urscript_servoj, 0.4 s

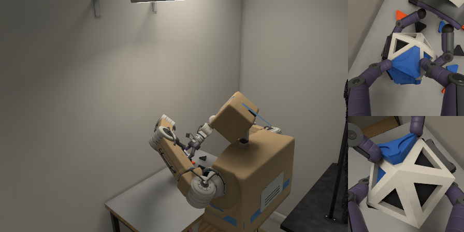R joints 73 38 -63 81 -59 21 159, 495 -105 146, 13 83 -54, 91 -31 -26, 87, tips 0 -50 146, 0 53 145. L joints 116 -8 -118 55 -38 41 -157, 504 -79 209, 9 -51 -85, -91 -40 14, 43, tips 0 30 146, 0 -30 147. Torso joints 467. Base. Camera -529 935 1020, 67 -64 -38, -71 -70 -5
servoj([1.2681, 0.6616, -1.0951, 1.4108, -1.0337, 0.3634, 2.7816]) # right
rq_move(80) # right
set_thumb([0.000, -0.050, 0.146]) # right
set_index([0.000, 0.053, 0.145]) # right
servoj([2.0306, -0.1401, -2.0525, 0.9601, -0.6684, 0.7101, -2.7388]) # left
rq_move(168) # left
set_thumb([0.000, 0.030, 0.146]) # left
set_index([0.000, -0.030, 0.147]) # left
set_torso([0.467])
set_base([0.000, 0.000, 0.0000])

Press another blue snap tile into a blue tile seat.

servoj([1.2695, 0.6609, -1.0952, 1.4095, -1.0348, 0.3638, 2.7832]) # right
rq_move(109) # right
set_thumb([0.000, -0.024, 0.144]) # right
set_index([0.000, 0.004, 0.135]) # right
servoj([2.0399, -0.0339, -1.9930, 1.0178, -0.6524, 0.7444, -2.7357]) # left
rq_move(115) # left
set_thumb([0.000, 0.046, 0.146]) # left
set_index([0.000, -0.047, 0.147]) # left
set_base([0.000, 0.000, 0.0001])
